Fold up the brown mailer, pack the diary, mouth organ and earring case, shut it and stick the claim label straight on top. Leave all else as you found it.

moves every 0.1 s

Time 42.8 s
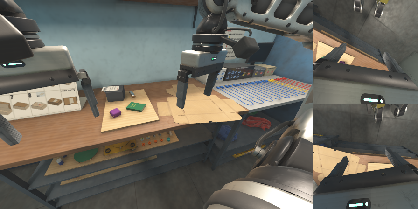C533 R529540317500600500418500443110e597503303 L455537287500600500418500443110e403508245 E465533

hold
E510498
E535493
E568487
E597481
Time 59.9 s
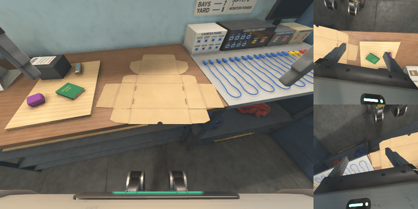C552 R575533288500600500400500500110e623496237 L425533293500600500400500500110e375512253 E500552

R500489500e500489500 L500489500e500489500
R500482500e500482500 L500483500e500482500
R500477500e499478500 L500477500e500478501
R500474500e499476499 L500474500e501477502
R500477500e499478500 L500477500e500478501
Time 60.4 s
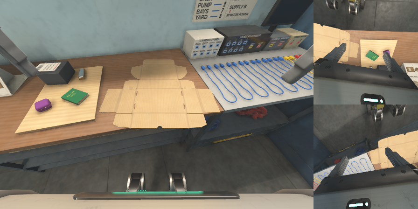C552 R575532288500600500400500500110e623497237 L425532293500600500400500500110e375512254 E500552

R500479500e500479500 L500479500e500479500
R500480500e500480500 L500480500e500479500
R500479500e500480500 L500480500e500480500
R500481500e500481500 L500481500e500481500
R500482500e500481500 L500482500e500481500
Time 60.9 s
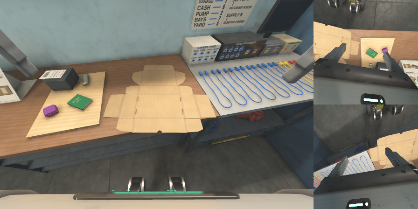C552 R575532288500600500400500500110e623496237 L425532293500600500400500500110e375512254 E500552

R500482500e500481500 L500481500e500481500
R500482500e501482500 L500482500e500481500
R500487500e502484500 L500487500e499483498
R500494500e502491500 L500494500e499490498
hold
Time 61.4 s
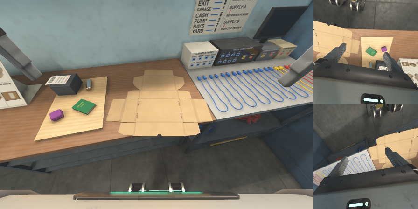C552 R575534288500600500400500500110e623496238 L425534293500600500400500500110e375512253 E500552

hold
hold
hold
R500512502500503502500 L506509507500493499494
R501525503500505504496 L512518514499485497488
R502530504500506504500 L515522516499482497500
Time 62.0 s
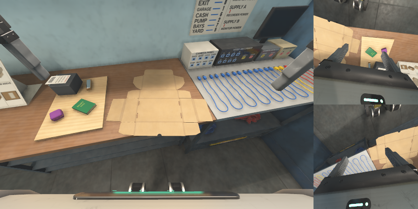C552 R575537289498600500400498503109e625501238 L427537296501600500400501492098e376512255 E500552

R501529504500506504500 L515522516499482497493
R500528503500506504500 L514522516499483497500
R500529504500506504496 L514522516500483497494
R501529503500506504500 L514522516500483497500
R501529503500506504500 L514522517500483497494
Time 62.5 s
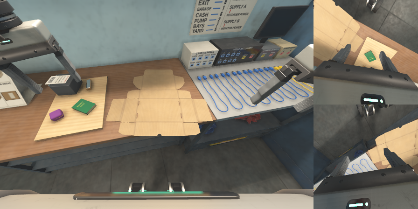C552 R576556291489599500402489516102e629515238 L436550305508600499410507456085e377513261 E500552

R501528503500506504500 L514522517499483497500
R501528504499506504496 L513521516499483497494
R501529504500506504500 L513521516500482497500e505500510
R500529504500507504500 L514522516500482497493e505500510
R500529504500507504500 L514521516500483497500e506502512
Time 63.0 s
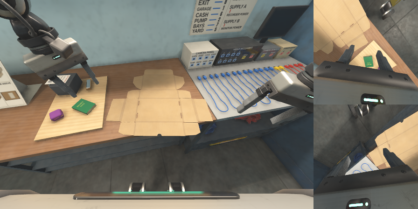C552 R576572293481598501406481528098e630535238 L443563315513599501431510429066e381514268 E500552

R501528504500506503496 L514521517500483497494e507503513
R501528503500506503500e495525491 L514522517499483497500
R501528503500506504500 L514521516499483497494
R501529504500506504500 L514520515499483496500
R501529504500506504496 L513519514499483496495
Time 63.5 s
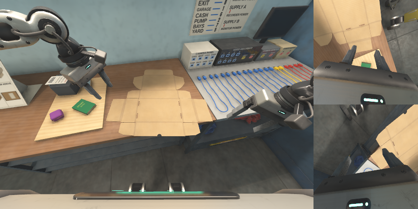C552 R577588295474597504411475539094e627550233 L451575324518598504459512410054e385516276 E500552

R501528504500506504500 L512518513499483497500
R500528504500507504500 L511517512498483497495
R498528504500507504500 L511515510497483496500
R496527504500508505495 L511514509497483496496
R494525504500508506500 L511513508496483496500
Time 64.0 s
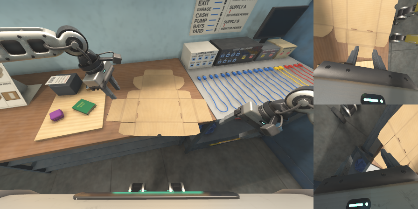C552 R576604297467594507420468550085e624559228 L458584330523597506491508401040e390519282 E500552

R491523503500509506500 L511512507496483496496
R488519503500510506500 L511512507496484496500
R484514503500510506497 L510511506495484496495
R481510502500510506507 L510511506495484496500
R479506502500510507500 L510511506496484496496
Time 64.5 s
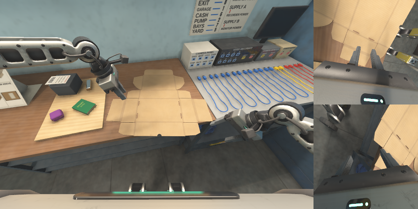C552 R568614299458589514435459564082e619568224 L464591333528596505523499403031e393523286 E500552

R478503501500509507500 L510511506496483496500
R477501501500509506500 L511511506495483496496
R477501501500510506500 L510512506495484496500e508503507
R477501502500510507497 L510512506496484496496
R476501501499510507507 L510510507496484496500
